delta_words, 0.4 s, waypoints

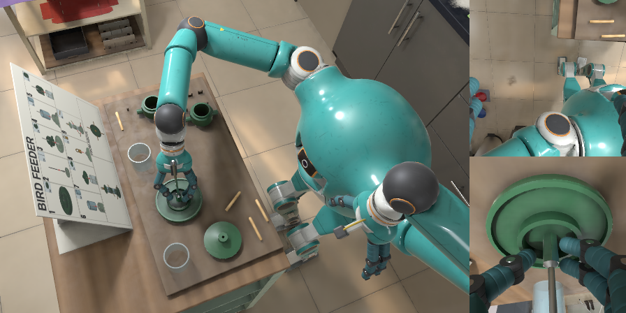R -89 968 391, 5 89 -46, 100 -1 10, 22, tips 0 -20 145, 12 19 146, -12 19 146. L 276 705 211, 0 100 0, -37 0 93, 126, tips 0 75 145, 12 -74 147, -12 -74 147. Base. Camera 1019, 6 88 47, 100 -7 0

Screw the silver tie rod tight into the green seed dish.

R left 1 near 2 ccw 48 tipleft 1 close 13t500507500i500492500m500493500 L right 0 B500500500
